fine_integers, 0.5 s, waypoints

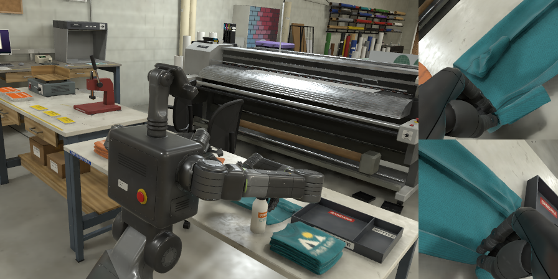R 494 -123 40, -14 -10 -98, 98 -14 -13, 0, tips 15 37 125, 23 50 126, 3 46 125, -12 47 122, -27 49 109. L 448 135 81, -13 0 -99, -99 0 13, 0, tips 12 -40 125, 17 -54 126, 3 -52 126, -12 -47 122, -28 -49 109. Base. Camera -703 -870 778, 70 64 -31, 68 -73 6
49362,-12276,4048,-23431,-20482,2725,0,1515,3737,12505,2250,5024,12569,321,4629,12522,-1242,4655,12156,-2720,4867,10921,44810,13545,8055,21537,-21553,-1430,0,1245,-4005,12508,1667,-5357,12624,265,-5219,12591,-1224,-4673,12158,-2764,-4890,10927,0,0,0

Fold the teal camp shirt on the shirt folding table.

50416,-12444,4933,-21827,-20229,3778,0,1844,6920,11026,1911,3306,11807,506,3915,12127,-1242,4648,12157,-2711,4863,10921,49241,13370,10476,20720,-20749,-2896,0,1879,-7227,11036,1985,-3440,11883,422,-4322,12164,-1201,-4726,12154,-2745,-4948,10924,7,4,0
